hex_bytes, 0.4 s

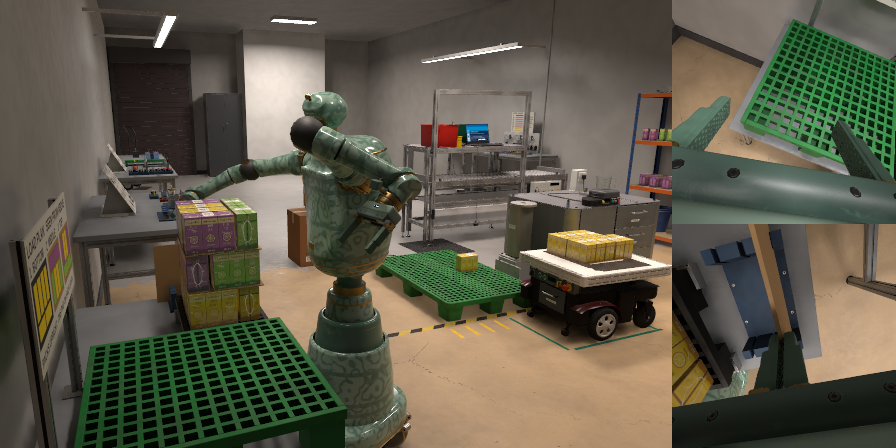R -635 573 2170, 0 100 -1, -38 0 92, 3. L 51 323 1225, -63 66 -42, -55 0 83, 110. Base. Camera 838, 0 22 98, 100 0 0

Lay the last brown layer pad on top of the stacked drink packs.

8017FE729800800800FFF800800800800800800000800800800
